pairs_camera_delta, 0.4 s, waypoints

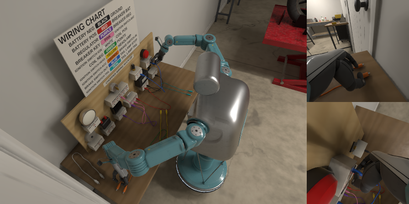R -13 -300 1389, -73 68 0, 23 26 94, 1, tips 18 35 106, 18 58 109, 7 45 63. L -200 482 1038, -19 92 33, -90 -30 31, 9, tips 18 -29 107, 18 -65 108, 7 -43 74. Base. Camera 1927, -6 -62 -78

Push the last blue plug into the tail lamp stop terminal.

R: position x=+1 y=+0 z=-1 rotation rx=+0.1 ry=-0.1 rz=+0.2 grip=+11 thumb thumb_x=+0 thumb_y=-8 thumb_z=+0 index index_x=-1 index_y=+9 index_z=-1 middle middle_x=+0 middle_y=-1 middle_z=+5 | L: position x=+0 y=-1 z=+0 rotation rx=-0.2 ry=-0.3 rz=+0.0 grip=+1 thumb thumb_x=+0 thumb_y=+1 thumb_z=+0 index index_x=+0 index_y=+1 index_z=+0 middle middle_x=+0 middle_y=-1 middle_z=+0 | base forward=+0 left=+0 turn_left=+0.0
